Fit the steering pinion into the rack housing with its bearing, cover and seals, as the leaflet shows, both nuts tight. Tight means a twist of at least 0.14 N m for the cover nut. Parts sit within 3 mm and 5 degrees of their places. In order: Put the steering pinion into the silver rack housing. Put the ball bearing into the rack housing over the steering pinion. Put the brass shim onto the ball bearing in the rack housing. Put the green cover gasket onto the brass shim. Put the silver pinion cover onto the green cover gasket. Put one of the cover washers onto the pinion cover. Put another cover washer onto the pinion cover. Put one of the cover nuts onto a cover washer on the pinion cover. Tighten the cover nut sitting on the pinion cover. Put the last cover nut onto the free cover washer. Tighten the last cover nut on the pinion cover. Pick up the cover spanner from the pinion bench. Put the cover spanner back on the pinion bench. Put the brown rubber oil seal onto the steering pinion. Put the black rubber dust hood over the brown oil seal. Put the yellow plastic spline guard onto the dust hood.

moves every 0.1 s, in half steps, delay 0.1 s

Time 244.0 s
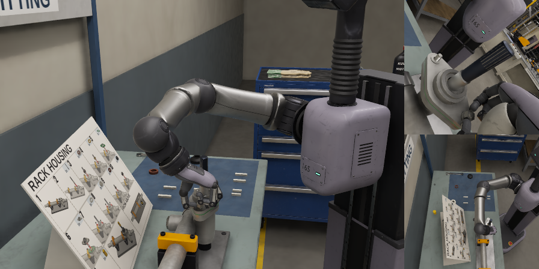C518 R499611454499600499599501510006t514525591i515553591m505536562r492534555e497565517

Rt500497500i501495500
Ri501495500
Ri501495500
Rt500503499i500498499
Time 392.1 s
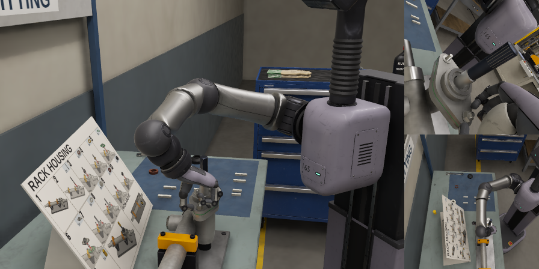C518 R498612454500600499595501530015t514520591i514559591m506537562r492534555e498564512

Ri500496501
Rt500503500i500496501
Ri500495500
Rt500502500i501494500
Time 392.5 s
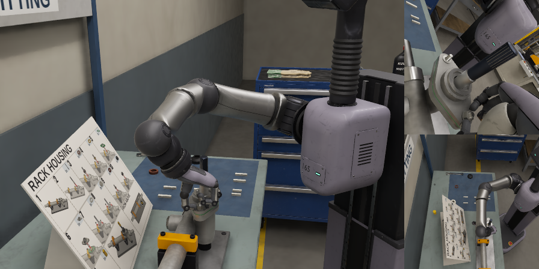C518 R498612454500600499595500530008t514525591i515554592m506536562r492534555e498564512

Rt500502500i501494500
Rt500503500i501495500
Rt500503500i500498500
Rt500501499i500497498
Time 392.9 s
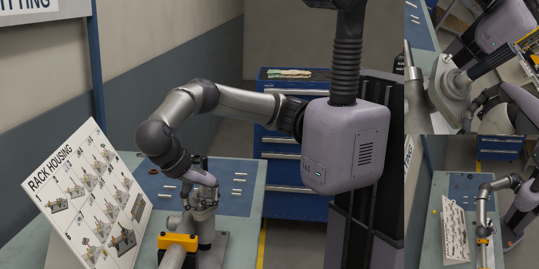C518 R499612454500600499595500530004t514526591i516548593m506537562r492534555e498564512

Rt501505497i501494496m499500498r500500498
Rt501507496i502491495m500500497
R500500498500504500500r500500498
R502500500500522500500i501494497m500500497r500500498
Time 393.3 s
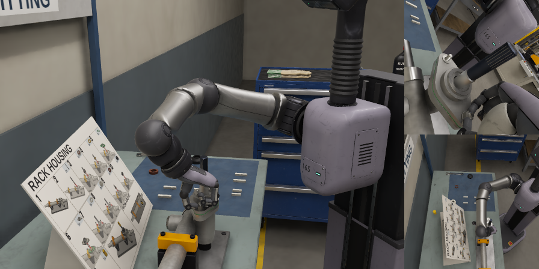C518 R499612454500600499595501530001t514528590i516546591m505537561r492534554e498564512

R500498498500546500500t501504499m500500497r500500498
R498498498500566500500r500500498
R498496498500578500500t501505499m500500497r500500498
R498498500500588502500i500494498r500500498
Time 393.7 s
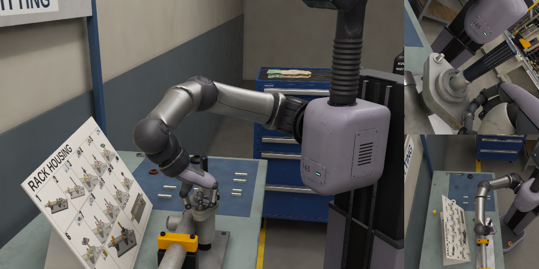C518 R499612454500600500600500507000t514529589i517545590m506537557r492534551e497564517

R498498500498592500500t501505498m500500498r500500498
R498498500498592500500m500500498r500501498e499482582
R498498502498588500500i501494497m500500498r500501498
R498500502500580500500m500501498
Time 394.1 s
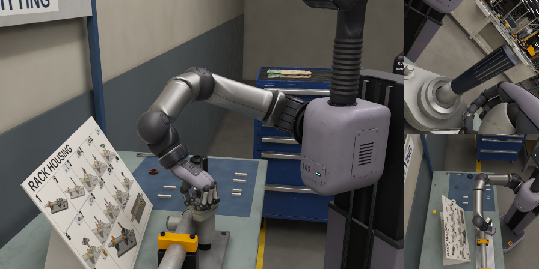C518 R499612453499600500588501453000t513530590i516545591m506537555r492534549e496560531

R498500502500568500500r500501499
R500500502498546500500t502506498i501493497r500501499
Rt502504499i501496498
Rt501502500i500501500m500499502r500499502
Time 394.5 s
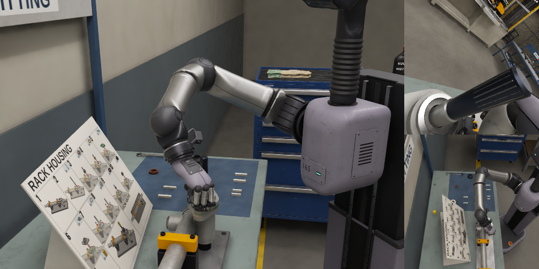C518 R499612453499600500561501421000t513529590i516545591m506538553r492536547e498555540

Rt500498500i499505500m500499504r500499504
R498500500t500492500i498510500m500499505r500499504
Rt500490500i498512500m499500505r500499505
Rt501494500i499508500m499499504r500499504
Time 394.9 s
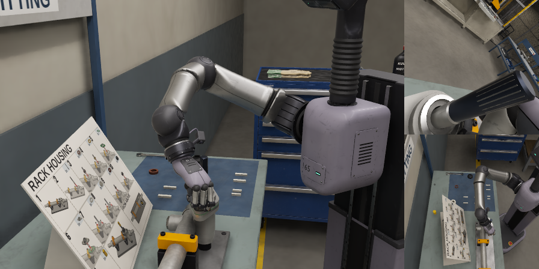C518 R499612453499600500558500419005t513526590i515550591m506537557r492535551e498555541

Rm500499504r500499503
Rr500500502
R504498498502494500500t500500501m500500501
R504498498502470500500
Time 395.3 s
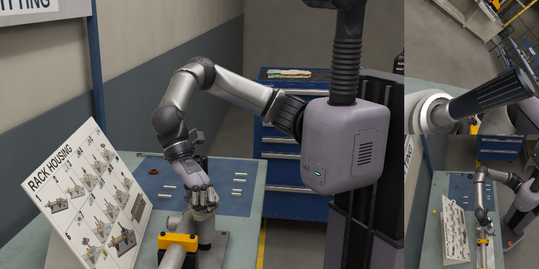C518 R498612453499600500558500419014t514520590i514558591m505536562r492534555e498555541

R502498496500440500500
R502500496500414500500
R504500496500398500500
R506500499500390500500
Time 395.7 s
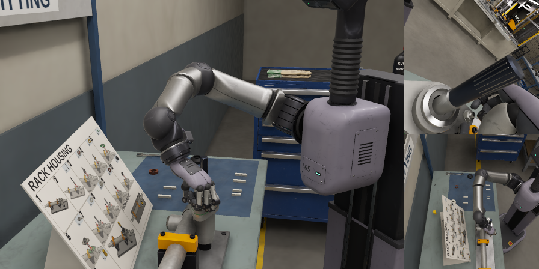C518 R498612453499600500580501441014t514520591i514558591m505536562r492534555e496559535

R506498499500388500500
R506498499500396500500e510522413
R504498498502412500500
R504500500502444500500
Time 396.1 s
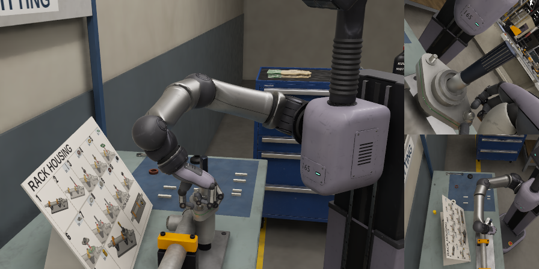C518 R499612454499600499600501505014t514520591i514559591m505536562r492534555e497563518

hold
hold
hold
R502498500500500500500
